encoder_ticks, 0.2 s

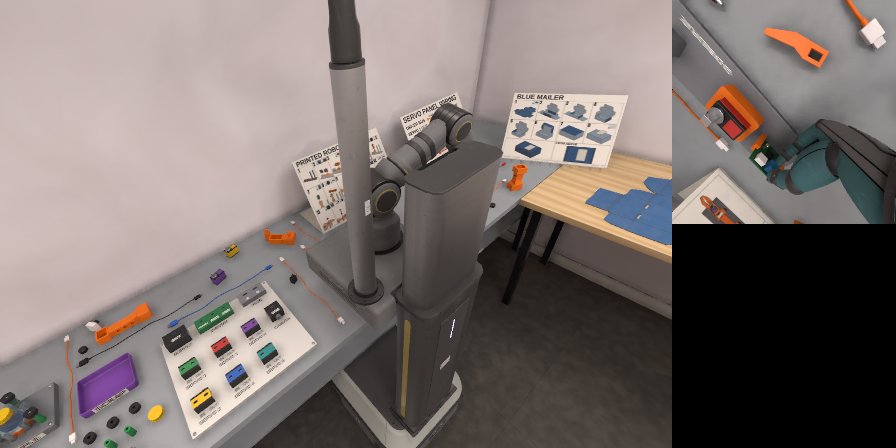R joints 103 56 11 102 53 44 36, 208 -386 45, 99 4 -17, -17 2 -99, 1, tips 13 31 104, 13 50 106, 6 38 53. Torso joints 585. Base. Camera -443 466 785, 66 -43 -62, -62 -78 -11
3221,2691,2177,3213,2649,2544,2460,1,13,31,104,13,50,106,6,38,53,585,0,0,2048

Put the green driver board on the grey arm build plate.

3221,2691,2176,3213,2649,2544,2460,3,13,30,104,13,51,105,6,38,53,585,0,0,2048
